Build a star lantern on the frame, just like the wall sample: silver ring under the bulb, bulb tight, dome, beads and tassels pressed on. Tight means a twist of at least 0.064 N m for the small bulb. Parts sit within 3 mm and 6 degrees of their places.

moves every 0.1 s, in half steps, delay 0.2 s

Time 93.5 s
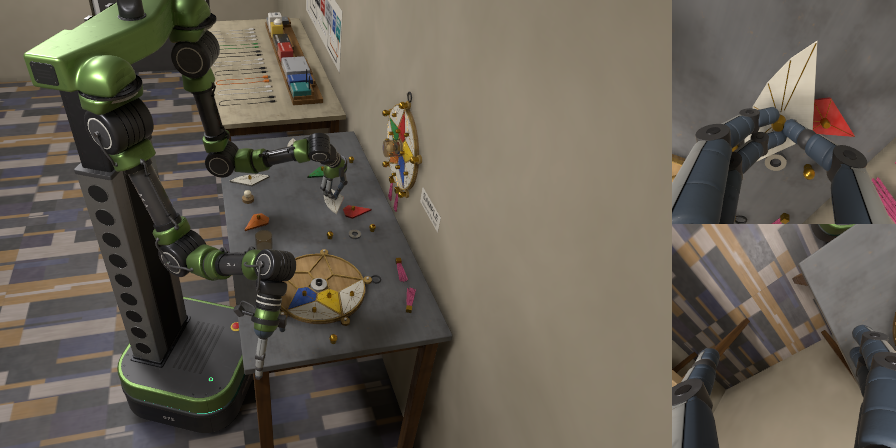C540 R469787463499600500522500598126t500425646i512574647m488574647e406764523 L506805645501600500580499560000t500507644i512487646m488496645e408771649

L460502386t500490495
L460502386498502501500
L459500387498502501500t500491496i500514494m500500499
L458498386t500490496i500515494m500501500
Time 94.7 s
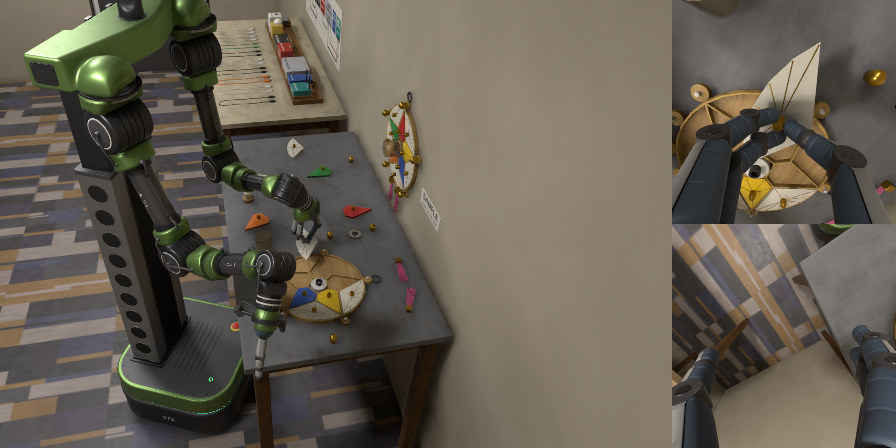C540 R469787463500600500522500598126t500425646i512574647m488574647e406764523 L484806586501600500582499558000t500508645i512487646m488496645e412769635

L460504389498502501500
L456506391t500493497i500513495
L458510397i500512495
L463522415500502500500t500492496i500513494m500501500
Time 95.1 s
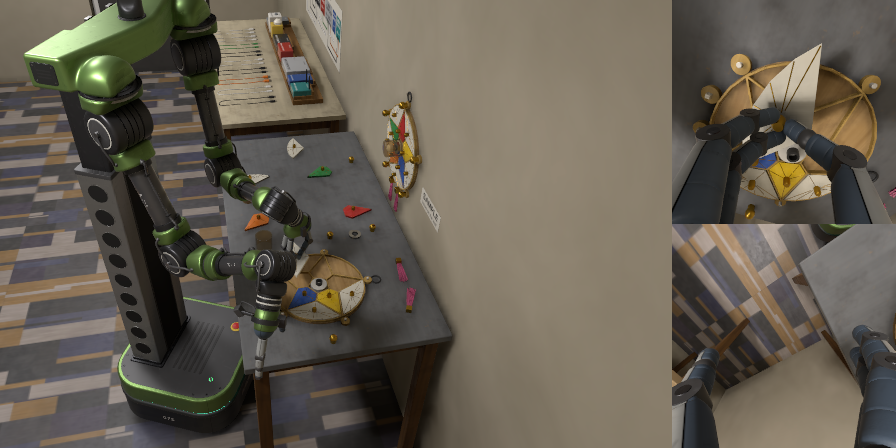C540 R469787463500600500522500598126t500425646i512574647m488574647e406764523 L478806567500600500582500557000t500508644i512487646m488495645e415766625

L470536434t500491496i500514494
L481544460t500490496i500515494m500502500
L489544481
L495536496
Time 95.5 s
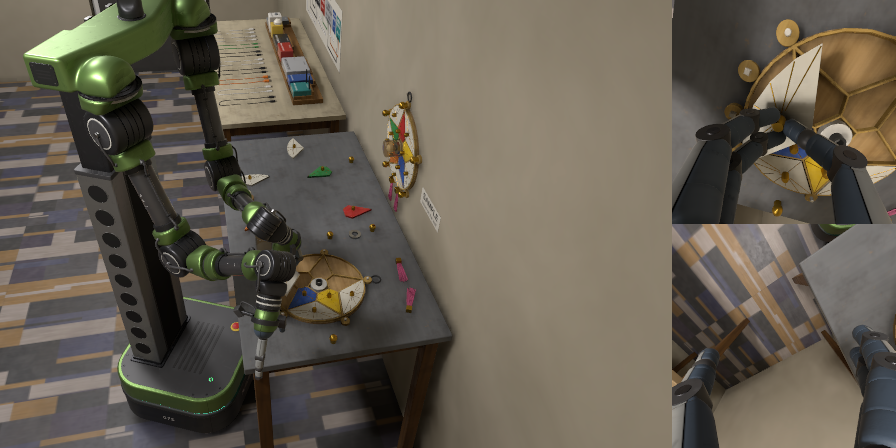C540 R469787463500600500522500598126t500425646i512574647m488574647e406764523 L472811552500600501583499556000t500508644i512487646m488496646e416763617

L498526501t500494498i500512495m500499500
L498516501
hold
Lt500494497
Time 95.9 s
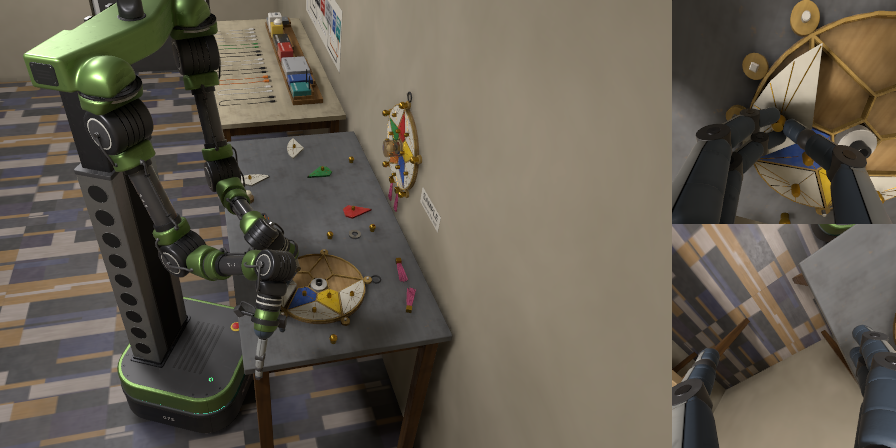C540 R469787463500600500522500598126t500425646i512574647m488574647e406764523 L472817550500600500583500556000t500508645i512487646m488496646e416763616

hold
L499498503
hold
hold
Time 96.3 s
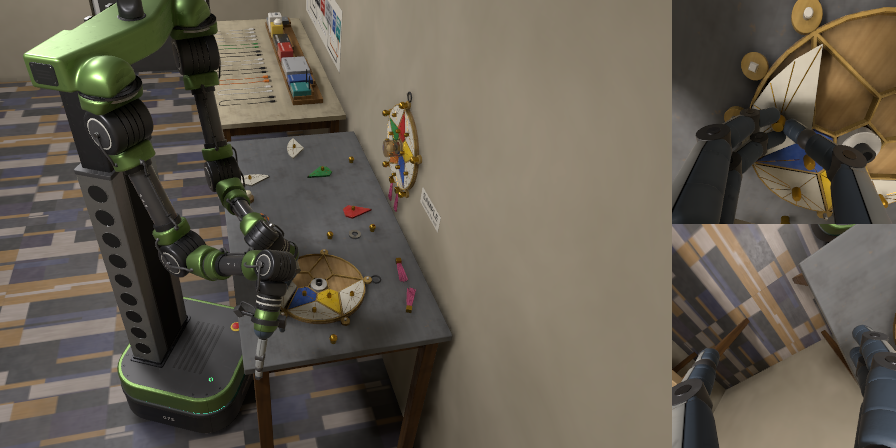C540 R469787463500600500522500598126t500425646i512574647m488574647e406764523 L471818550500600500583500556000t500508645i512487646m488495646e416763616

L500498504
hold
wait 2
L499500503498498501500
L498500504498488501500
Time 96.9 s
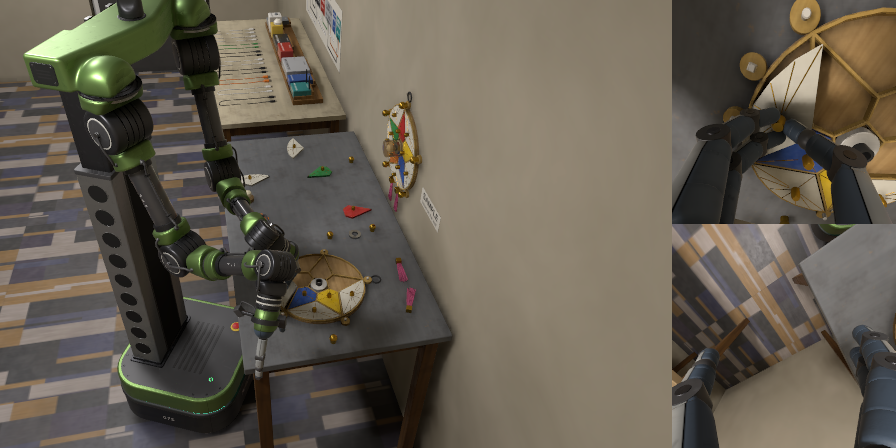C540 R469787463500600500522500598126t500425646i512574647m488574647e406764523 L472818550500600500583500556000t500508645i512487646m488495646e416763617

L497502507500476500500
L496502505500478500500
L497502502
L498502501
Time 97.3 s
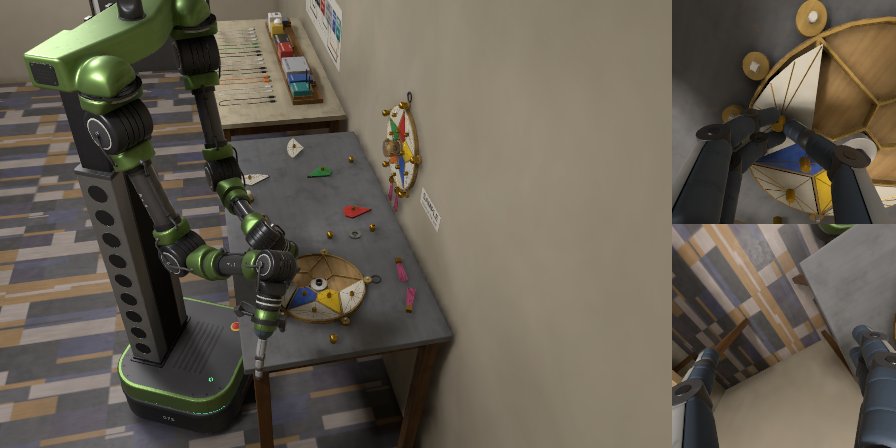C540 R469787463500600500522500598126t500425646i512574647m488574647e406764523 L471818551500600500576500565000t500508645i512487646m488495646e417763616

L498504501
L499506503
L499508503
L499510503
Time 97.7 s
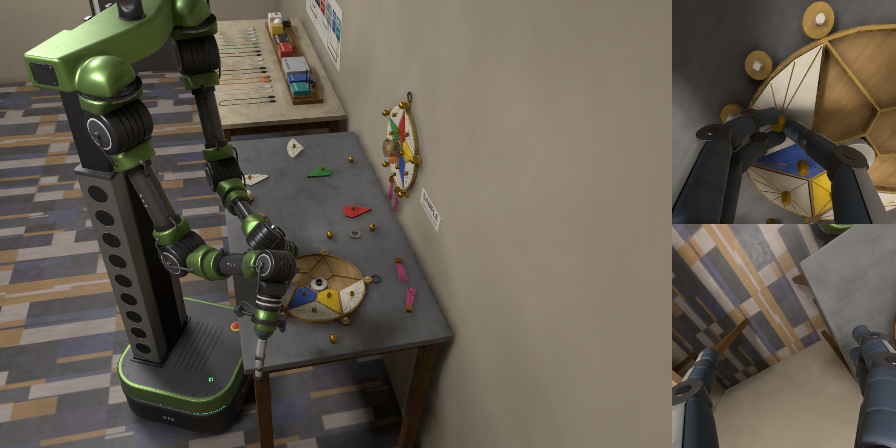C540 R469787463500600500522500598126t500425646i512574647m488574647e406764523 L471819551500600500576500565000t500508645i512487646m488495646e417763616

L499510503
L499508503
L499506503
hold
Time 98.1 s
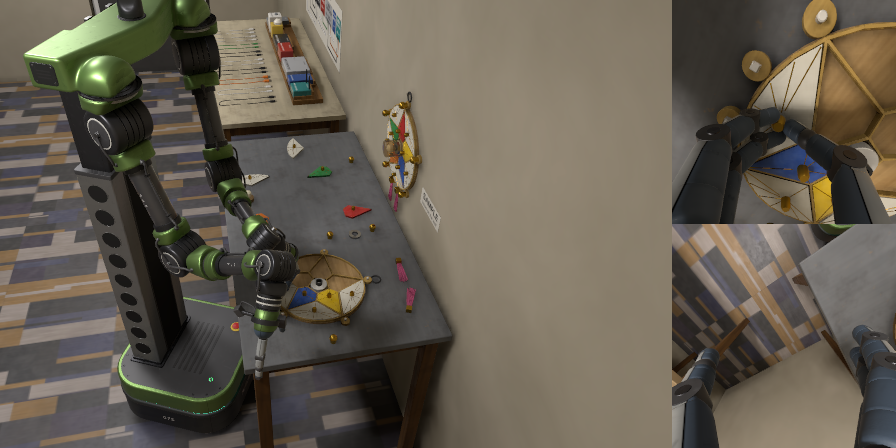C540 R469787463500600500522500598126t500425646i512574647m488574647e406764523 L472821551500600500576500565000t500508645i512488646m488496646e417763616

L499498503t500493497
Lt500492497i500512495
L498498501
hold
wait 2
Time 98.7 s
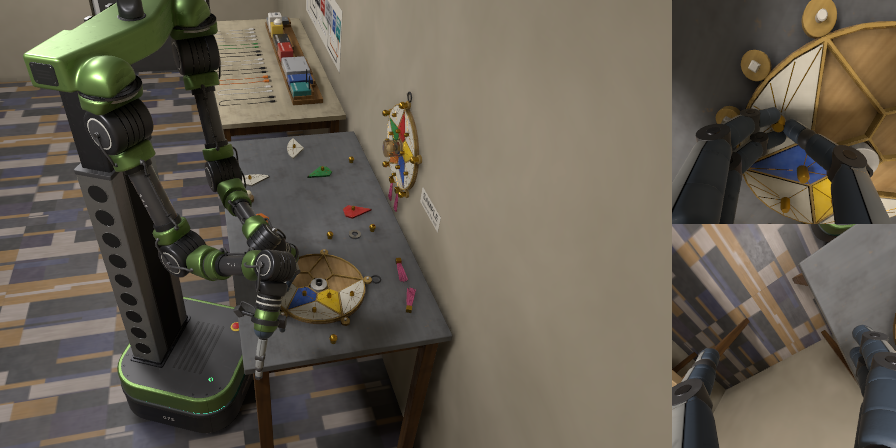C540 R469787463500600500522500598126t500425646i512574647m488574647e406764523 L472821551500600500576500565000t500508645i512488646m488495646e417763615

Lt500495498i500509497
L498498504t500498499i500503499
Lt500501500i500499500m500499500
Lt500502500i500498500m500497500
Lt500504500i500497500m500496500
Lt500506500i500496500m500493500
Lt500512500i500488500m500483501
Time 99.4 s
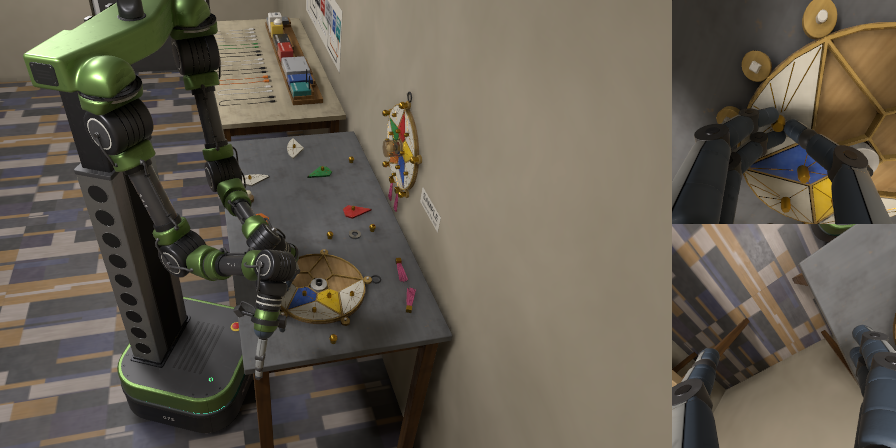C540 R469787463500600500522500598126t500425646i512574647m488574647e406764523 L471821551500600500576500565003t500510645i512485646m488494645e417763616

Lt500512500i500487500m500480501
Lt500510500i500490500m500481501
Lt500503500i500499500m500494500
Li500505500m500501500
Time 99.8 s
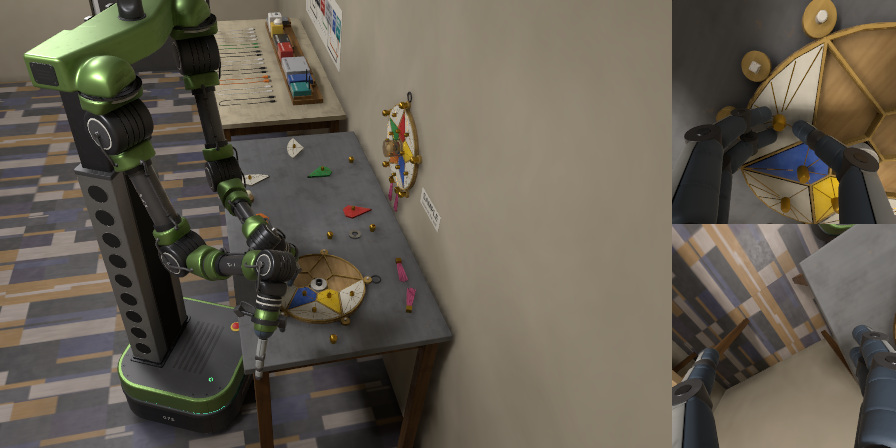C540 R469787463500600500522500598126t500425646i512574647m488574647e406764523 L471821551500600500576500565027t500521645i512475646m488480646e417763616

hold
Lm500503501
hold
hold
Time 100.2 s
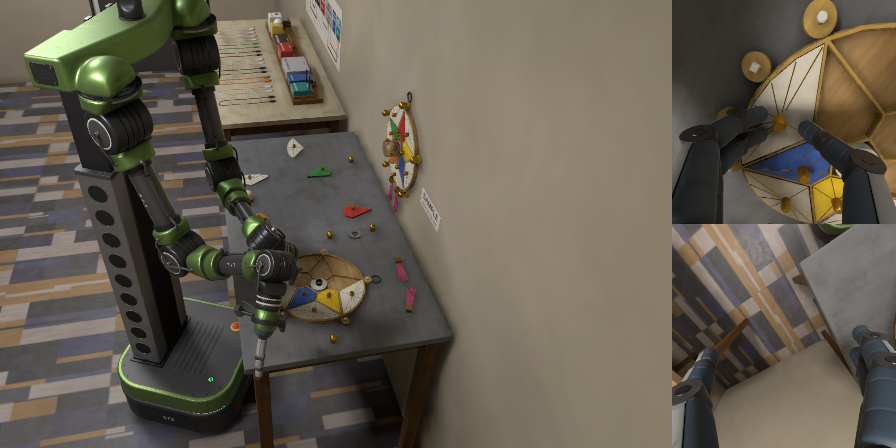C540 R469787463500600500522500598126t500425646i512574647m488574647e406764523 L471821551500600500576500565028t500523645i512478646m488477646e417763616

hold
L498484501
L499468503
L502450511
L510440524
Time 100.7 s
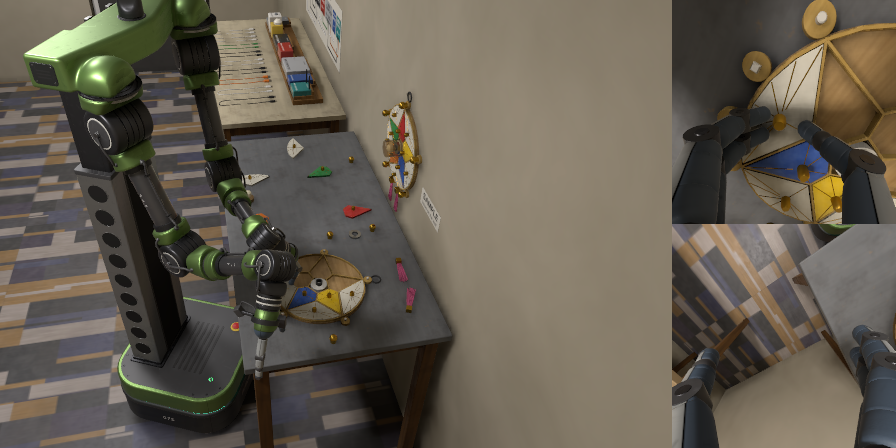C540 R469787463500600500522500598126t500425646i512574647m488574647e406764523 L471819551500600500576500565027t500522645i512479646m488478647e417763616

L525442555
L541452580500502500500
L551470602
L555482612500504500500
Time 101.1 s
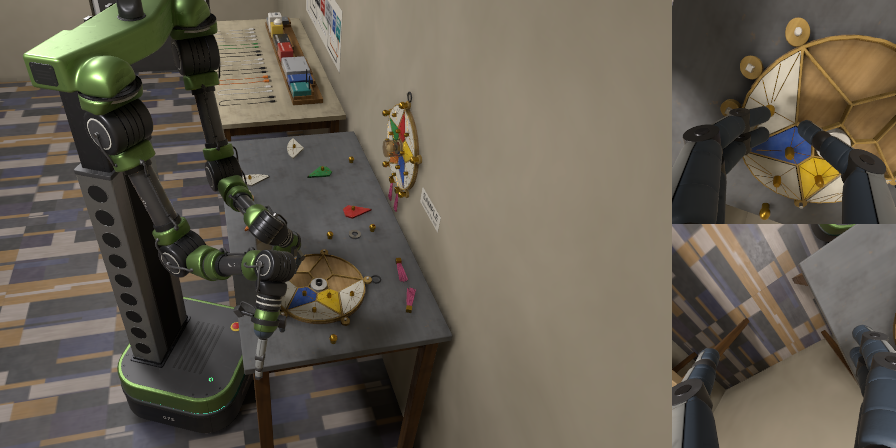C540 R469787463500600500522500598126t500425646i512574647m488574647e406764523 L475809558500600499576500565027t500522645i512479646m488478647e417764620

L556490613
L553494613502504499500
L554498607
L553500606501504497500
